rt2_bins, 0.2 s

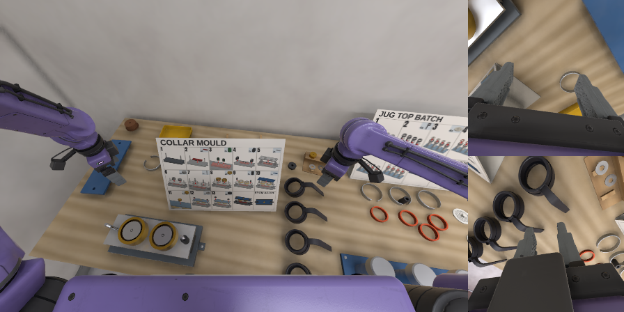R 410 -301 981, 0 0 -100, 76 -64 0, 34. L 438 399 981, -1 0 -100, 83 56 -1, 92. Base. Head 0 55. Camera 125 0 1513, 57 0 -82, 0 -100 0

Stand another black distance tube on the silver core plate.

0 128 128 128 128 128 128 163 128 128 128 128 128 128 6 155 127 113 128 128
